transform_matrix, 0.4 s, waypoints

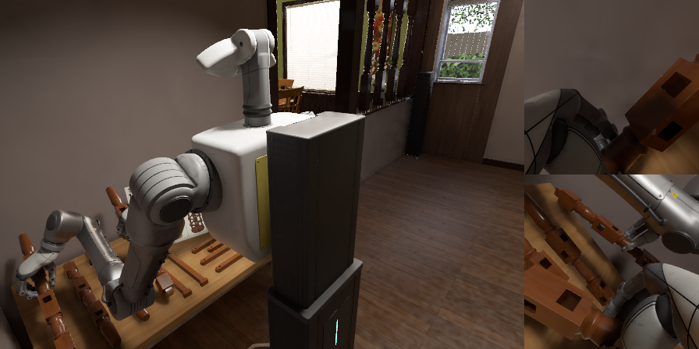R 604 137 778, 35 0 -94, 4 100 1, 29, tips 15 27 134, 25 72 135, 7 72 135, -11 72 131. L 619 449 736, 10 -1 -100, -5 -100 0, 29, tips 14 -25 134, 26 -70 136, 6 -72 136, -11 -72 131. Base. Camera -430 486 1411, 65 -65 -39, -72 -69 -4
right matrix: -0.938 0.037 0.345 0.604 0.039 0.999 -0.002 0.137 -0.345 0.012 -0.939 0.778; gripper: 0.029; thumb: 0.015 0.027 0.134; index: 0.025 0.072 0.135; middle: 0.007 0.072 0.135; ring: -0.011 0.072 0.131
left matrix: 0.994 -0.055 0.099 0.619 -0.054 -0.998 -0.008 0.449 0.099 0.003 -0.995 0.736; gripper: 0.029; thumb: 0.014 -0.025 0.134; index: 0.026 -0.070 0.136; middle: 0.006 -0.072 0.136; ring: -0.011 -0.072 0.131
base: 0.000 0.000 0.000

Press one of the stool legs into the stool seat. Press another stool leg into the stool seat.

right matrix: -0.820 0.030 0.571 0.590 0.030 0.999 -0.009 0.109 -0.571 0.010 -0.821 0.828; gripper: 0.015; thumb: 0.016 0.056 0.125; index: 0.023 0.056 0.130; middle: 0.006 0.064 0.132; ring: -0.011 0.068 0.130
left matrix: 0.941 -0.046 0.336 0.612 -0.046 -0.999 -0.009 0.442 0.336 -0.007 -0.942 0.786; gripper: 0.015; thumb: 0.014 -0.055 0.124; index: 0.023 -0.053 0.129; middle: 0.006 -0.063 0.132; ring: -0.012 -0.068 0.130
